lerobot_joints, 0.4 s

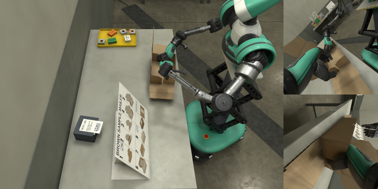R joints 8 40 -23 119 45 -45 -77, 491 -132 27, 79 -6 -61, 0 100 -10, 0, tips 17 41 123, 21 54 126, 8 50 125, -13 46 121, -27 49 109. L joints 54 43 -37 92 104 -90 -63, 465 142 158, 0 -18 -98, 20 96 -18, 41, tips 15 -19 124, 21 -76 125, 4 -76 125, -12 -78 121, -28 -76 110. Torso joints 292. Base. Camera 619 1159 1208, 0 -63 -77, -100 0 0
{"right_j1.pos": 7.9, "right_j2.pos": 40.2, "right_j3.pos": -23.0, "right_j4.pos": 119.2, "right_j5.pos": 45.4, "right_j6.pos": -45.2, "right_j7.pos": -76.9, "right_grip.pos": 0, "right_thumb_x.pos": 17.2, "right_thumb_y.pos": 41.2, "right_thumb_z.pos": 123.0, "right_index_x.pos": 21.5, "right_index_y.pos": 54.1, "right_index_z.pos": 125.6, "right_middle_x.pos": 7.9, "right_middle_y.pos": 50.2, "right_middle_z.pos": 124.8, "right_ring_x.pos": -12.6, "right_ring_y.pos": 45.8, "right_ring_z.pos": 120.6, "right_little_x.pos": -27.2, "right_little_y.pos": 48.8, "right_little_z.pos": 109.3, "left_j1.pos": 53.9, "left_j2.pos": 43.0, "left_j3.pos": -36.6, "left_j4.pos": 92.4, "left_j5.pos": 103.8, "left_j6.pos": -90.5, "left_j7.pos": -63.2, "left_grip.pos": 43, "left_thumb_x.pos": 14.8, "left_thumb_y.pos": -19.2, "left_thumb_z.pos": 124.3, "left_index_x.pos": 20.8, "left_index_y.pos": -75.8, "left_index_z.pos": 124.8, "left_middle_x.pos": 3.8, "left_middle_y.pos": -75.5, "left_middle_z.pos": 124.7, "left_ring_x.pos": -11.9, "left_ring_y.pos": -77.8, "left_ring_z.pos": 121.4, "left_little_x.pos": -28.0, "left_little_y.pos": -76.2, "left_little_z.pos": 109.6, "t1.pos": 292.3, "forward.pos": 0.0, "left.pos": 0.0, "turn_left.pos": 0.0}

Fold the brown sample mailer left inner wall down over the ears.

{"right_j1.pos": 7.7, "right_j2.pos": 40.4, "right_j3.pos": -23.3, "right_j4.pos": 118.3, "right_j5.pos": 46.4, "right_j6.pos": -44.3, "right_j7.pos": -78.0, "right_grip.pos": 0, "right_thumb_x.pos": 20.7, "right_thumb_y.pos": 78.8, "right_thumb_z.pos": 99.7, "right_index_x.pos": 19.1, "right_index_y.pos": 30.4, "right_index_z.pos": 113.3, "right_middle_x.pos": 5.5, "right_middle_y.pos": 37.7, "right_middle_z.pos": 118.4, "right_ring_x.pos": -11.9, "right_ring_y.pos": 43.0, "right_ring_z.pos": 119.2, "right_little_x.pos": -27.1, "right_little_y.pos": 48.7, "right_little_z.pos": 109.2, "left_j1.pos": 40.9, "left_j2.pos": 46.2, "left_j3.pos": -24.1, "left_j4.pos": 72.8, "left_j5.pos": 121.8, "left_j6.pos": -85.5, "left_j7.pos": -82.2, "left_grip.pos": 96, "left_thumb_x.pos": 14.8, "left_thumb_y.pos": 8.6, "left_thumb_z.pos": 124.5, "left_index_x.pos": 20.8, "left_index_y.pos": -99.4, "left_index_z.pos": 125.9, "left_middle_x.pos": 3.7, "left_middle_y.pos": -101.1, "left_middle_z.pos": 125.4, "left_ring_x.pos": -12.6, "left_ring_y.pos": -100.3, "left_ring_z.pos": 121.3, "left_little_x.pos": -28.1, "left_little_y.pos": -100.5, "left_little_z.pos": 104.5, "t1.pos": 291.3, "forward.pos": 0.1, "left.pos": -0.1, "turn_left.pos": 0.0}
